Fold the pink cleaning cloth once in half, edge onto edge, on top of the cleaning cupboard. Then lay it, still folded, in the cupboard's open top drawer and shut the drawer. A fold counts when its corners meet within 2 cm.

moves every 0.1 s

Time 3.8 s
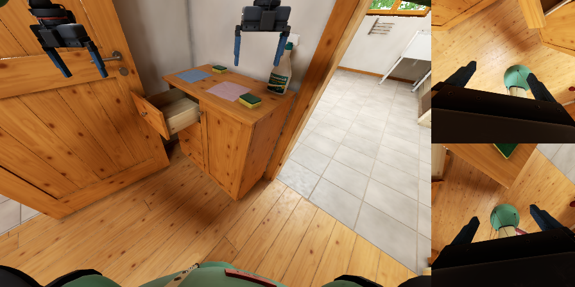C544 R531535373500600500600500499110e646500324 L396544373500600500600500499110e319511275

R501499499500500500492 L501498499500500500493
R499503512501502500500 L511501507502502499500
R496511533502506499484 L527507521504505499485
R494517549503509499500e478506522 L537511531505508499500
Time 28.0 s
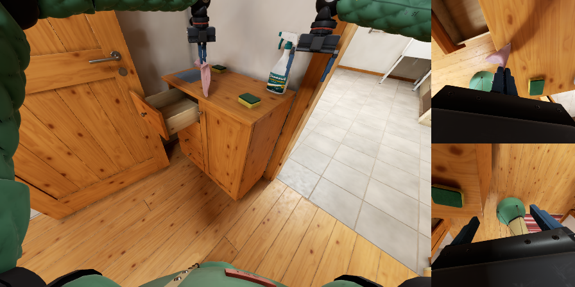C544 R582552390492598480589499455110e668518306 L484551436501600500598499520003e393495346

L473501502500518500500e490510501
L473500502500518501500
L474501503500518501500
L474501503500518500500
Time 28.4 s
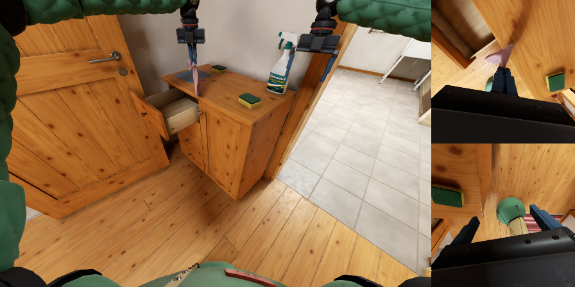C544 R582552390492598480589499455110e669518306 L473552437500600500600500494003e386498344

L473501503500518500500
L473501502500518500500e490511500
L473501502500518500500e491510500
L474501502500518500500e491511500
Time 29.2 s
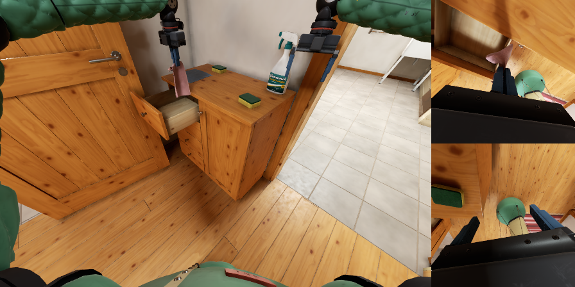C544 R582552390492598480589499455110e669518306 L454554440500600500584500446003e373505340

L481511501501516500500
L482517501500513500500
L484528501500508500500
L488537501e497520506
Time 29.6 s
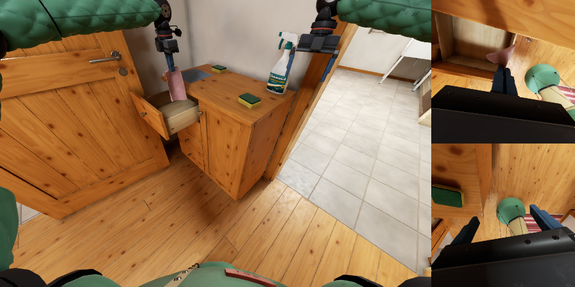C544 R582552390492598480589499455110e669518306 L445562441500600500570500429003e368511339

L493544501e500521508
L497542500e502521509
L499543499e503523510
L499544498e503524510
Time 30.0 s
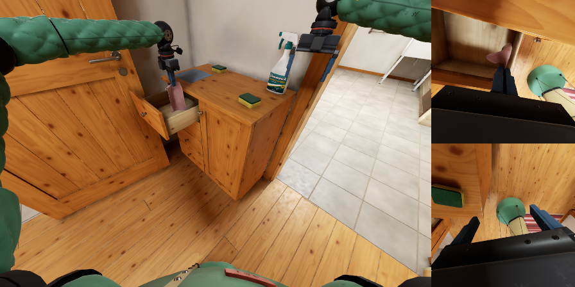C544 R582552390492598480589499455110e669518306 L444581441500600500570500429003e366518340

L500544498e504524510
L500541499e505522510
L500526499
L499508499
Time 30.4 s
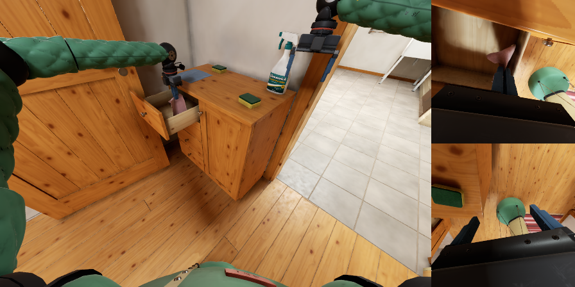C544 R582552390492598480589499455110e669518306 L444598441500600500570500429003e365525342

hold
hold
hold
hold
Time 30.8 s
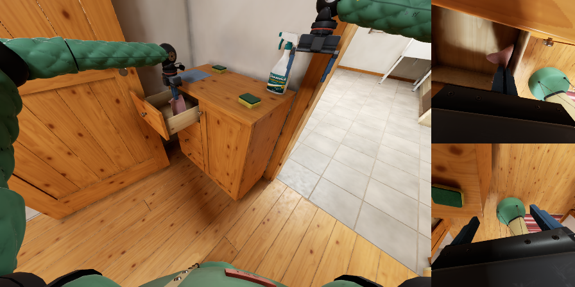C544 R582552390492598480589499455110e669518306 L444598441500600501570500429003e365525342

hold
L500499500
hold
hold
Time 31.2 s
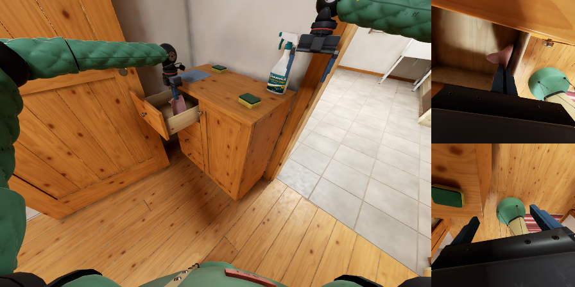C544 R582552390492598480589499455110e669518306 L444598441500600501570500429003e365525342

hold
hold
hold
hold
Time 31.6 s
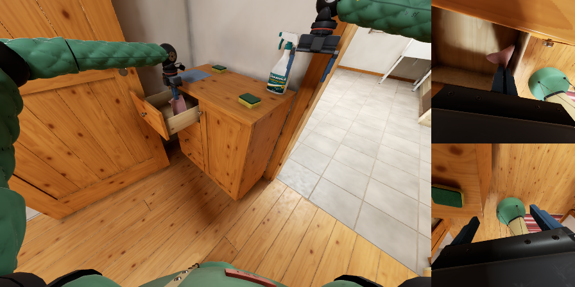C544 R582552390492598480589499455110e669518306 L444598441500600501570500429003e365525342

hold
hold
hold
hold
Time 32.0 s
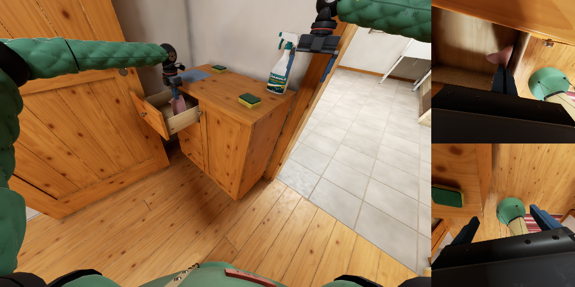C544 R582552390492598480589499455110e669518306 L444598441500600501570500429003e365525342

L492510505
L485521512
L481528516499500500500
L480527518e511519511
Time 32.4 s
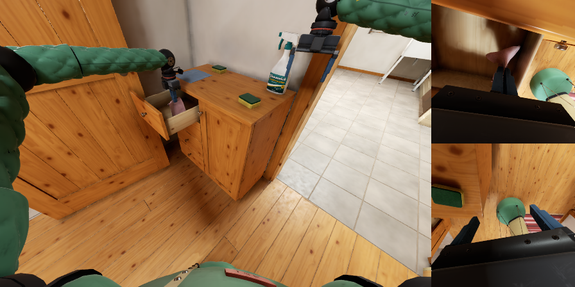C544 R582552390492598480589499455110e669518306 L439606446500600500570500429003e366530344

L478525520
L475523524
L474523525
L473523526
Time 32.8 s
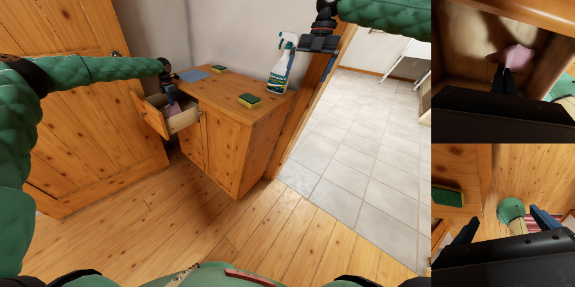C544 R582552389492598480589499455110e669518306 L429616456500600499570499429003e368537347

L474522525e519521514
L475521524
L477520522
L480523519
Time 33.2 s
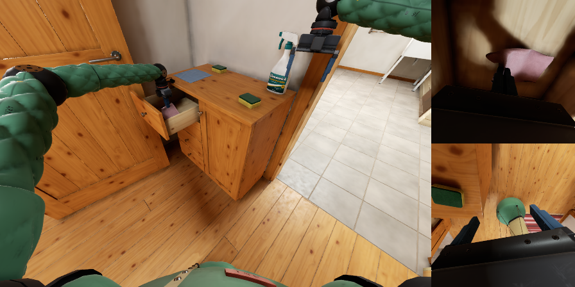C544 R582552389492598480589499455110e669518306 L419626466500600499570499429003e373544350

L489527511
L497529501e514521508
L501523497
L501514498
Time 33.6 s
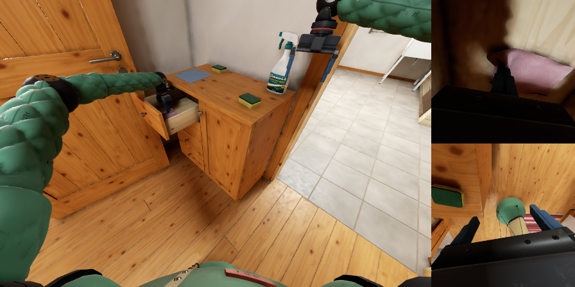C544 R582552389492598480589498455110e669518305 L417638469500600499570499429003e376550352

L500507498
L499502499500500500540
L497502501500500500540
L494502504500500500540
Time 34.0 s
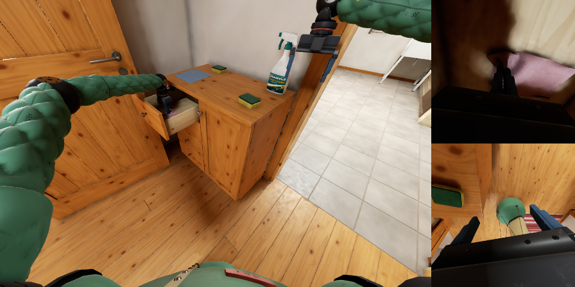C544 R582552390492598480589499455110e669518306 L416639469500600500570500429013e376552353

L493502506500500500537
L494502505
L495502502
hold
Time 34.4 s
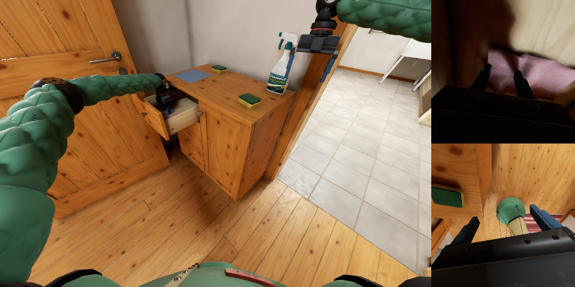C544 R582552390492598480589499455110e669518306 L414639472500600500570500429050e378552353

hold
hold
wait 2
L498483498
L499464498500500500497e505487502
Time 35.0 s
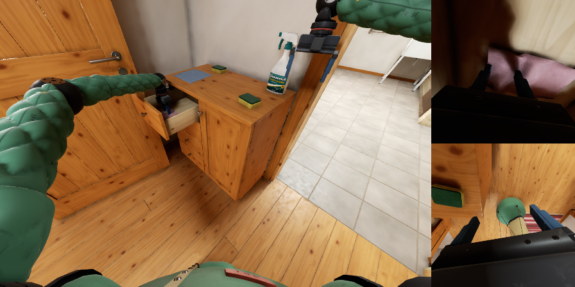C544 R582552390492598480589499455110e669518306 L414638472500600500570500429050e377552353

L501450496e503479501
L504447491500500500496e501478499
L506445486e498479498
L508445483499500500495e498479497
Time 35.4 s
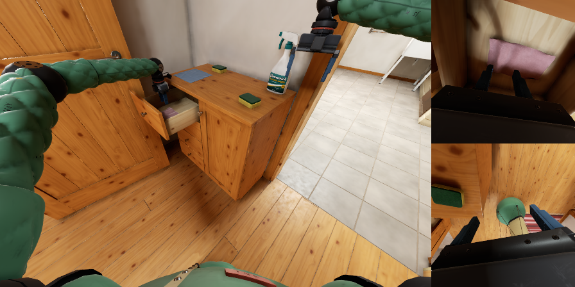C544 R582552389492598480589499455110e669518305 L416616469500600500570501429043e373539350

L509447482e497480494
L510447482500500499495e498478495
L509446482
L509449482
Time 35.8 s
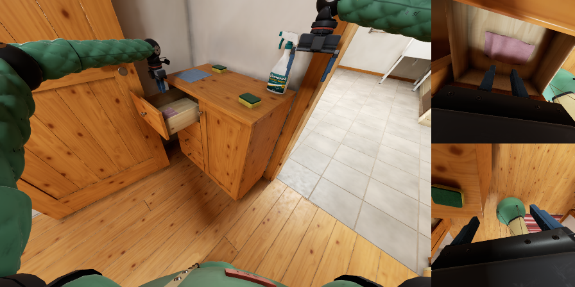C544 R582552389492598480589498455110e669518306 L419597462500600500570500429033e368527344

L506468488
L501487495
hold
hold
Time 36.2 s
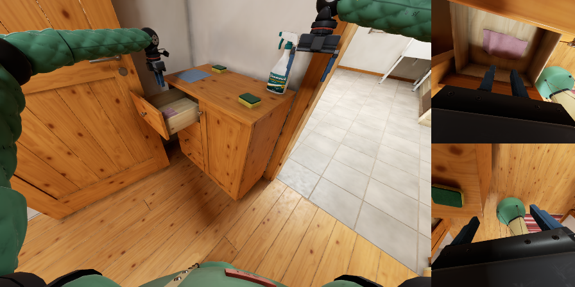C544 R582552390492598480589499455110e669518306 L421586459500600500570500429033e367524343

L494500480504501495492e478504485
L488499460509501489484e449508464
L482498449512500486500e436514450
L484498448513501485485e440519448
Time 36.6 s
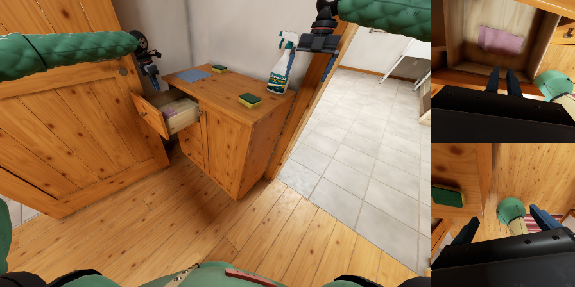C544 R582551389492598480589499454110e669518305 L417586446512599511569499428017e348526328

L486499450512501485500e447522448
R499501501 L484500449512501485490e448527442
L484502450512501485500e454526441
L486505453512501485500
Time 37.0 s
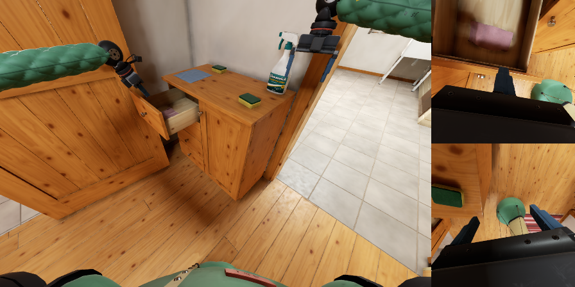C544 R582552390492598480589498455110e669518306 L412587428529592526568499427000e326535303

L489517460512501484500
L492530471512501485500
L494542479512501485500
L497549485512501486500e488526473
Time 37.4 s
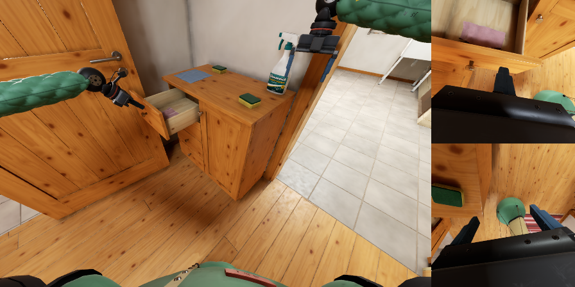C544 R582552390492598480589498455110e669518307 L408598413550576542567497426000e314548282

L499551489512501486500e492523481
L502548491512501486500e497523489
L507537499508501491500e501518503
L512527507504500496500e506512517
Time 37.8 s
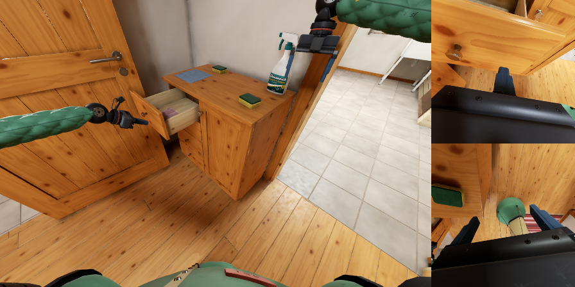C544 R582552390492598480589498455110e669518307 L409619410562559552565497424000e312556276

L518515514e510505528
L520511517
L524507522
L530504527
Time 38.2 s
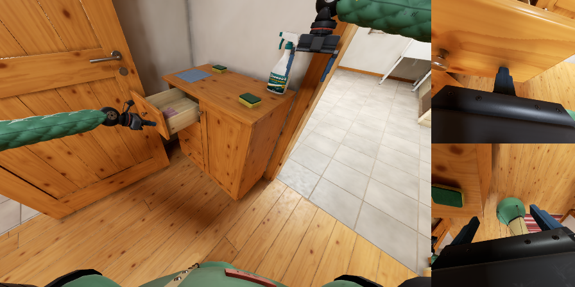C544 R582551390492598480589498455110e669518307 L415624416563558552565497424000e316557286

L536502533500500500500
R501500500 L540501536e529499554
L539500536e530499551
L540499536e532500550
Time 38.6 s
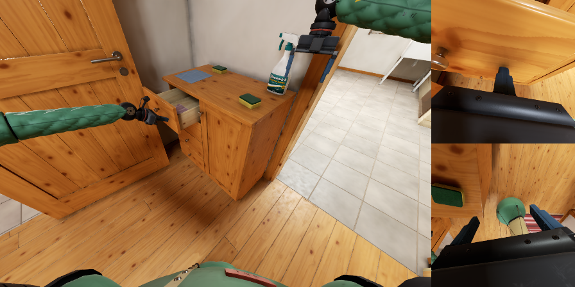C544 R582552390492598480589498455110e669518307 L431625432563557552565497424000e326557305

R502499499 L538499533e532500546
L534498529
L527497523
L522497519
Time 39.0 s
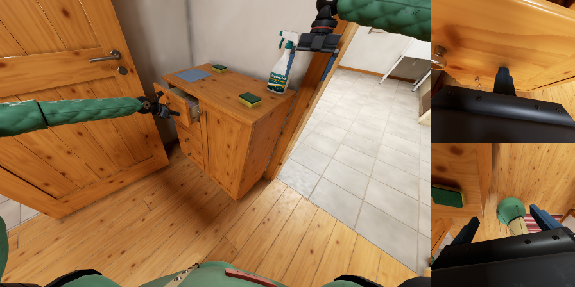C544 R582551390492598480589498455110e669518306 L444625445563558552565497424000e336555319

L519497517
L519497516
L516497514
L512497510e514504514
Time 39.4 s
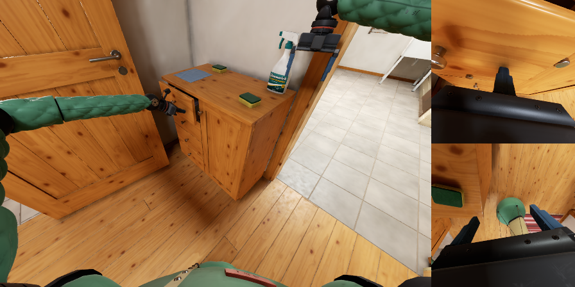C544 R582551390492598480589498455110e669518306 L451625451563558552565497424000e342556327

L509498507e513503513
L509498507
L509498507
L509498508
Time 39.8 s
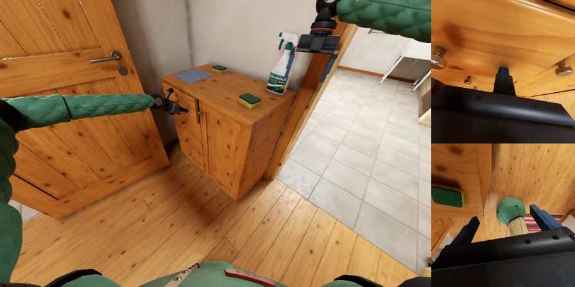C544 R582552390492598480589498455110e669518306 L455626455563558552565497424000e346556330

L509498508
L509498507
L506498504
hold
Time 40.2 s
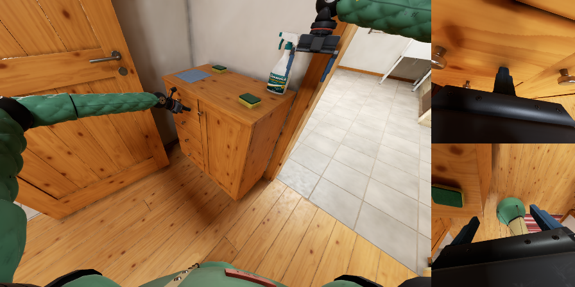C544 R582552390492598480589498455110e669518306 L458626458563558552565497424000e349556333

hold
L500498499
L501498500
hold
L502498501
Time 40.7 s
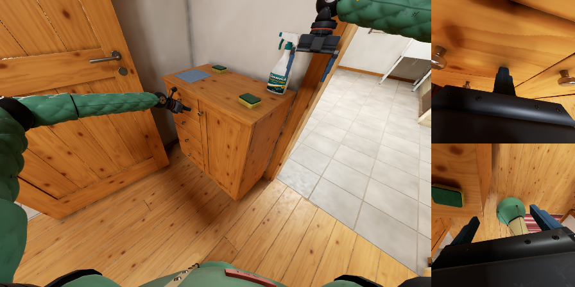C544 R582552390492598480589498455110e669518306 L458626458563558552565497424000e349556333

L502498501
L502498501
R500499499 L502498501
L503498502
L500498499
hold
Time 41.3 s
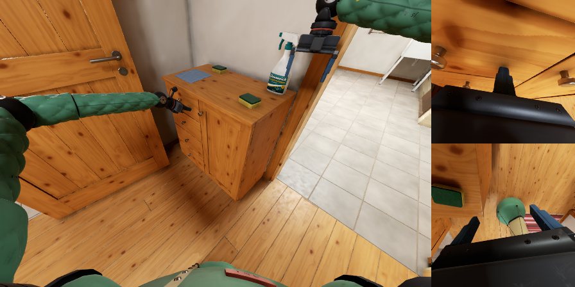C544 R582552390492598480589498455110e669518306 L459625459563558552565497424000e350557334

L500499499
hold
L501499499
hold
L497499495
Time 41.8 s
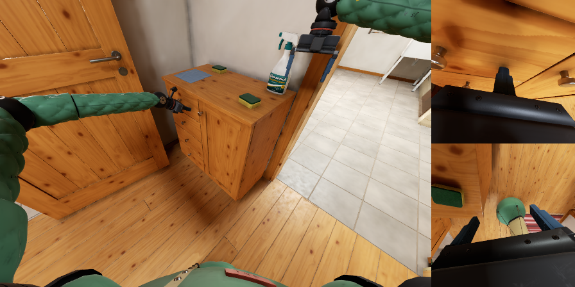C544 R582552390492598480589498455110e669518306 L458625459563558552565497424000e349557334

L488499487
L478494478500500500533
L469484471
L468473469500500500540e473492472
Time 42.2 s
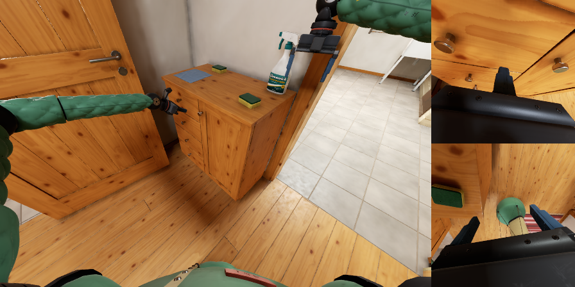C544 R582552390492598480589499455110e669518306 L451623451563558552565497424008e341555325

L471465471500500500540e475487471
L477461476500500500540e481489477
L483463482500500500540e487492483
L490473489500501500540e494496492
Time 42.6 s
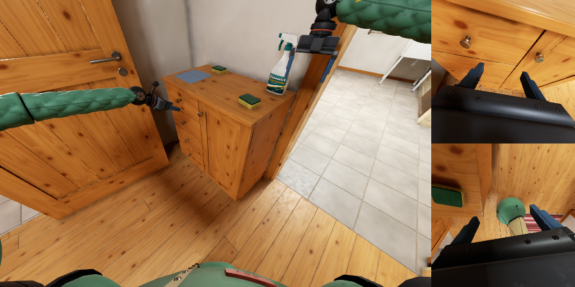C544 R582552390492598480589498455110e669518306 L441611442563557553566497425079e331549313

L497488495500501500521
L499494499
L500499499
hold
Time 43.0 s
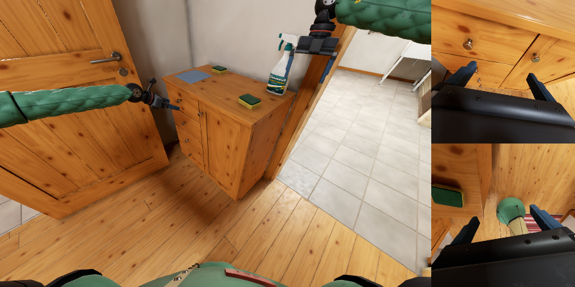C544 R582553390492598480589498455110e669519306 L439607440563557552565497424109e330549312

hold
hold
L502497498
hold
L502498499
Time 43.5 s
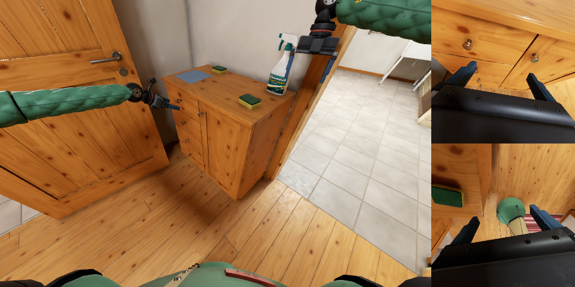C544 R582553390492598480589498455110e669519306 L440606440563557552565497424109e330549312

hold
hold
hold
hold
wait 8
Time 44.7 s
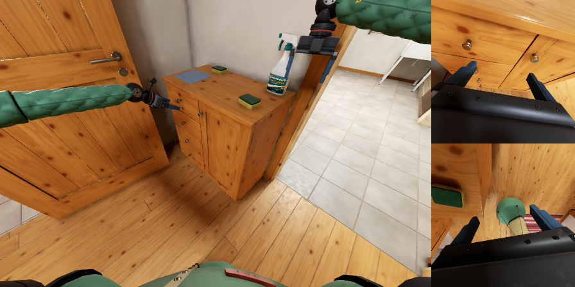C544 R582553390492598480589498455110e669519306 L440606440563557552565497424109e330549312

hold
hold
hold
hold
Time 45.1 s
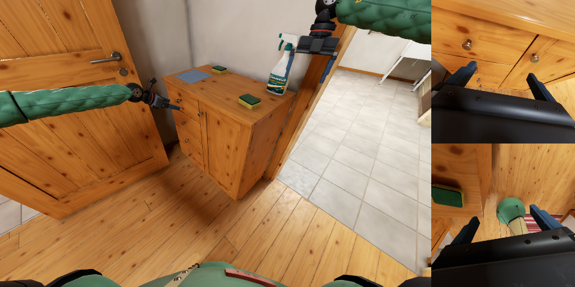C544 R582553390492598480589498455110e669519306 L440606440563557552565497424109e330549312

done
